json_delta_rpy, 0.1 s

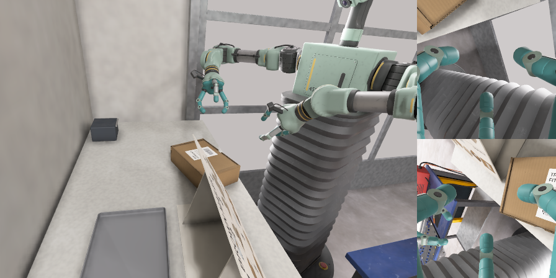R 467 -216 274, 41 70 -58, -31 -49 -81, 74, tips 0 -45 146, 39 23 147, -39 23 146. L 366 -29 235, -7 -74 -67, -6 -67 74, 67, tips 0 41 147, 36 -21 147, -36 -21 146. Base. Camera 1003 422 549, -57 -69 -44, -80 60 8

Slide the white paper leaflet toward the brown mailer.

{"right": {"position": {"x": -1.0, "y": -0.5, "z": 0.4}, "rotation": {"roll": -0.1, "pitch": -0.3, "yaw": -0.1}}}
